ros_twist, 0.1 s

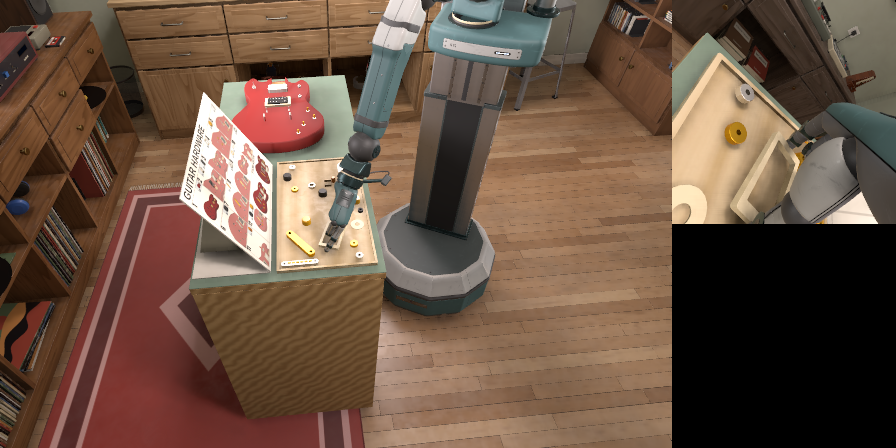R 682 -161 888, 4 -31 -95, 99 14 0, 60, tips 15 -5 124, 15 97 126, 6 44 68. Base. Camera 1381 177 1728, -63 -30 -72, -41 91 -2

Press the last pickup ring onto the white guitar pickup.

twist: {linear: {x: 0.000, y: 0.000, z: 0.000}, angular: {x: 0.00, y: 0.00, z: 0.00}}
gripper: {position: 0.046}
thumb: {thumb_x: 0.000, thumb_y: 0.000, thumb_z: 0.000}
index: {index_x: 0.000, index_y: 0.000, index_z: 0.000}
middle: {middle_x: 0.000, middle_y: 0.000, middle_z: 0.000}
cmd_vel: {linear: {x: 0.000, y: 0.000}, angular: {z: 0.00}}
